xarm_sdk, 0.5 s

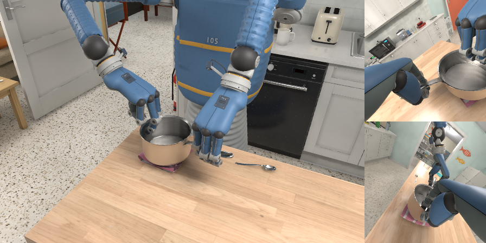R 675 -35 107, 3 14 -99, 15 98 14, 0, tips 27 62 197, 41 88 199, 12 88 200, -19 69 90. L 711 212 99, 0 0 -100, -99 14 0, 0, tips 27 -70 194, 37 -88 200, 7 -82 196, -22 -91 192. Camera 1427 462 737, -74 -36 -57, -43 90 1
right.set_servo_cartesian([674.8, -35.2, 107.1, 172.0, 0.3, 171.5])
right.set_gripper_position(0)
right.move_thumb(27.0, 62.5, 197.1)
right.move_index(41.1, 87.6, 198.9)
right.move_middle(11.7, 87.7, 199.7)
right.move_ring(-18.6, 68.9, 89.9)
left.set_servo_cartesian([711.2, 211.7, 99.2, -179.8, -0.2, -98.0])
left.set_gripper_position(0)
left.move_thumb(27.3, -70.4, 194.0)
left.move_index(37.2, -87.9, 199.6)
left.move_middle(7.3, -81.8, 196.2)
left.move_ring(-22.0, -91.4, 191.8)

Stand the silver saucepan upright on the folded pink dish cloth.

right.set_servo_cartesian([674.3, -35.6, 89.1, 171.9, 0.2, 171.5])
right.set_gripper_position(1)
right.move_thumb(29.9, 89.9, 186.6)
right.move_index(38.9, 76.0, 194.5)
right.move_middle(9.6, 73.5, 192.4)
right.move_ring(-18.6, 68.2, 90.1)
left.set_servo_cartesian([710.9, 212.2, 80.3, -179.7, -0.2, -98.2])
left.move_thumb(30.3, -90.2, 185.9)
left.move_index(36.5, -72.4, 194.0)
left.move_middle(7.5, -79.4, 195.1)
left.move_ring(-22.0, -91.7, 192.1)
